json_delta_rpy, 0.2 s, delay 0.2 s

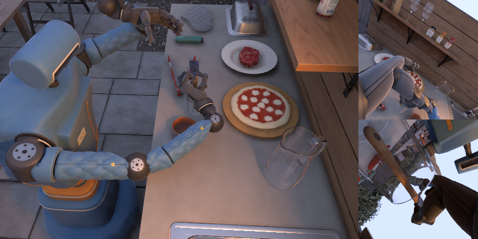R 601 146 172, 16 92 36, -99 16 4, 18, tips 16 23 108, 26 69 109, 6 45 63, -14 43 56. L 497 140 339, 60 -73 -34, -77 -64 0, 96, tips 17 13 122, 29 -106 124, 6 -107 125, -18 -107 121. Camera 586 -653 840, -3 64 -77, 100 5 0

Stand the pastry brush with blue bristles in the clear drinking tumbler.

{"right": {"grip": 0.03}}
